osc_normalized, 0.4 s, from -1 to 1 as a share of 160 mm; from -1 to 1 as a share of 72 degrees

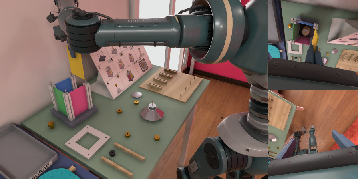R 357 -215 383, 0 0 -100, 0 -100 0, 110. L 342 619 270, 0 0 -100, 68 -74 0, 2. Base. Camera -458 493 614, 82 -12 -55, -15 -99 0

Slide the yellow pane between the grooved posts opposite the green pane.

[0.000, 0.000, 0.000, 0.000, 0.000, 0.000, -1.00, 0.000, -0.005, -0.047, 0.000, 0.000, 0.000, 1.00, 0.000, 0.000, 0.000]
